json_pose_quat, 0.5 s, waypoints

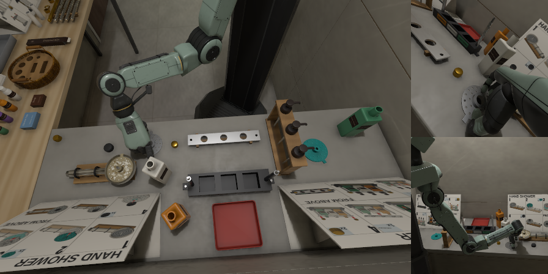R 605 -67 802, 0 0 -100, 59 80 0, 29, tips 22 23 129, 22 89 130, 8 53 82, -13 50 73. Base. Camera 676 273 1468, -30 -24 -92, -57 82 -3
{"arm": {"position": [0.605, -0.067, 0.802], "rotation": [0.001, -0.312, -0.950, 0.001], "gripper": 0.029, "thumb": [0.022, 0.023, 0.129], "index": [0.022, 0.089, 0.130], "middle": [0.008, 0.053, 0.082], "ring": [-0.013, 0.050, 0.073]}, "base": [0.000, 0.000, 0.000]}

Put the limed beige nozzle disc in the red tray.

{"arm": {"position": [0.618, -0.068, 0.837], "rotation": [0.000, -0.319, -0.948, 0.000], "gripper": 0.020, "thumb": [0.022, 0.029, 0.129], "index": [0.022, 0.083, 0.130], "middle": [0.008, 0.053, 0.090], "ring": [-0.013, 0.048, 0.080]}, "base": [0.000, 0.000, 0.001]}
